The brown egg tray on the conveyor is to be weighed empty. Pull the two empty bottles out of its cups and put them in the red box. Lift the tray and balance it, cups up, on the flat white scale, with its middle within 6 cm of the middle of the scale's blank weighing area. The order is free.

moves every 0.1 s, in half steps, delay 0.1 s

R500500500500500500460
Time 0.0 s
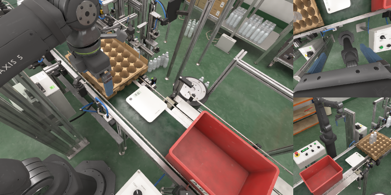C558 R467599323500600500573500432110

R497504510500498500460
R494510523500496500460
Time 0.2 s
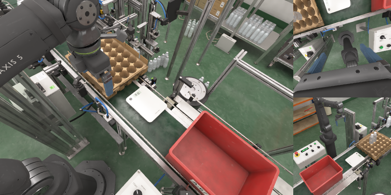C558 R467599323500600500574500432106

R489520543500494500460
R483528564500490500481
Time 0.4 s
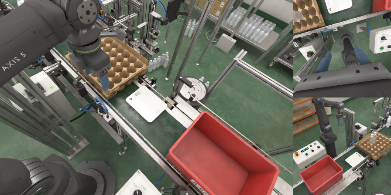C558 R466600326500600500575500433070

R479534584500486500500
R476538591500484500500
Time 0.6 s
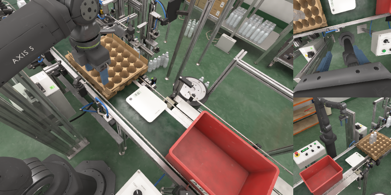C558 R464603334500600500577500437069

R476540596502484501500
R477540594502484501500
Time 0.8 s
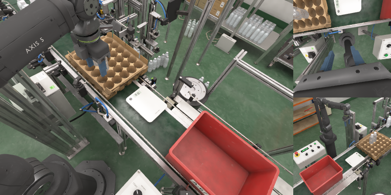C558 R461607344500600499581499441054

R476542596502484501500
R476540596502484501500
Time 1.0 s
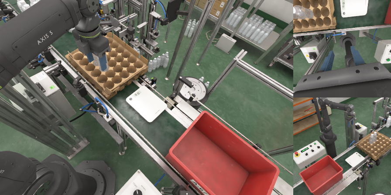C558 R459612354500600499584500446054

R477540594500486500500
R476542596501486498500
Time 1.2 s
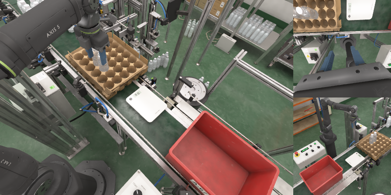C558 R456616364500600499587500451054

R476542596503484500500
R477540594502484501500
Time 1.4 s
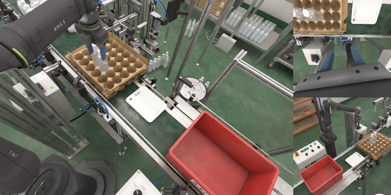C558 R453621374500600499590499456054

R477540597502484501500
R476540596502484501500
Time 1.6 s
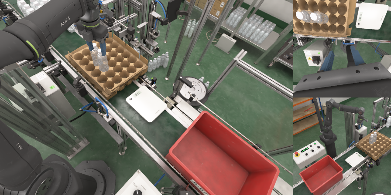C558 R451625385500600499592500461054

R477542594500484500500
R477544594501484498500
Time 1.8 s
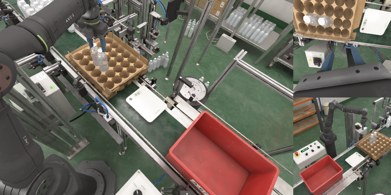C558 R448629395500600499594500467054

R476548591503484500500
R477552587502486501500
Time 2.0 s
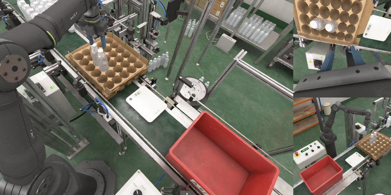C558 R446634405500600499596500473054

R481560578502488501500
R485566563502490501500
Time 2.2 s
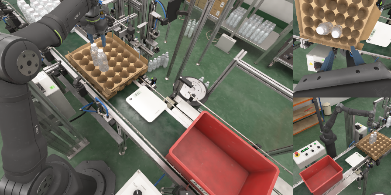C558 R444640414500600499598500478054

R492558539501494498500
R496544519
